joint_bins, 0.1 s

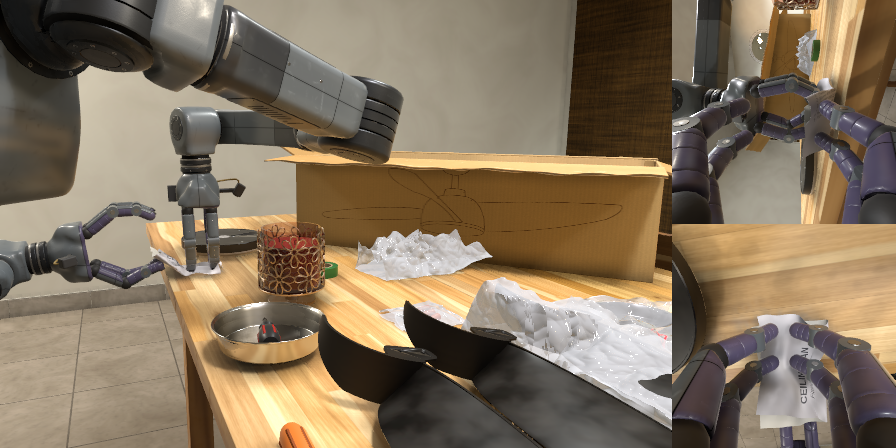R joints 68 31 -81 97 -110 90 26, 520 9 21, 2 -1 -100, -78 -63 -1, 12, tips 22 -15 176, 22 16 176, -22 16 177, -22 -16 176. L joints -40 47 -23 127 7 26 9, 447 72 73, 67 -74 11, 8 -8 -99, 80, tips 22 50 175, 22 -49 176, -22 -49 176, -22 50 176. Torso joints 542. Camera -379 -660 296, 91 38 -18, 39 -92 0

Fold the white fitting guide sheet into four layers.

128 127 128 127 128 128 128 20 128 128 128 128 128 128 128 128 128 128 128 128 128 128 128 128 128 128 128 135 128 128 128 128 128 128 128 128 128 128 128 128 128
